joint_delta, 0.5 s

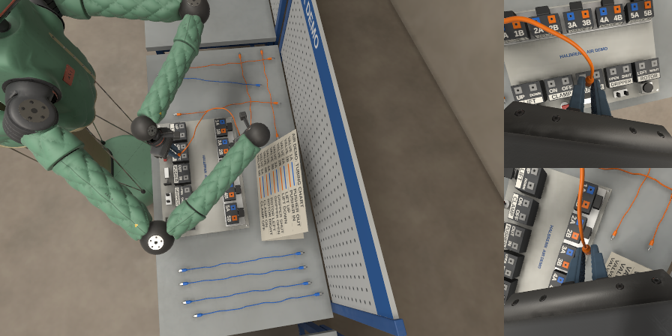R joints 54 48 -50 101 92 -98 -76, 751 -260 1076, -20 36 -91, 85 52 2, 11. L joints 87 -2 -99 118 58 -87 100, 480 -297 1078, 38 -16 -91, -39 -92 0, 11. Torso joints 822. Base. Camera 645 -789 2295, 10 31 -95, 99 -14 6

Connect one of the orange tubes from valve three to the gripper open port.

R339617589507658633485489 L481404409426276543543489 B500500500
